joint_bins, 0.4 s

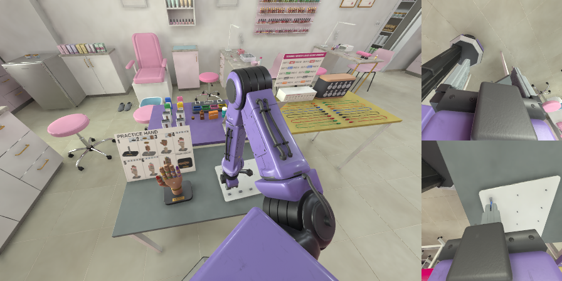R joints 129 19 -16 128 -29 3 -58, 313 -361 101, 0 0 -100, 88 -48 0, 1. L joints 123 113 79 132 34 148 -122, 298 439 370, 0 0 -100, 99 12 0, 94. Torso joints 842. Head -42 45. Camera 110 -55 801, 53 -47 -71, -67 -74 0

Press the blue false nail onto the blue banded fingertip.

177 108 152 133 165 70 152 1 128 128 128 128 128 128 128 255 128 128 128
